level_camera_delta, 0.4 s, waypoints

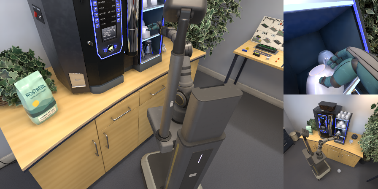R 65 478 1343, -90 31 32, 28 -16 95, 34, tips 13 15 105, 18 62 106, 3 63 105. Base. Camera 1667, 2 64 77, 100 -3 0

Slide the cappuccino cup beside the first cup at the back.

R448500538500500500499t500500500i500500500m500500500 B500501499
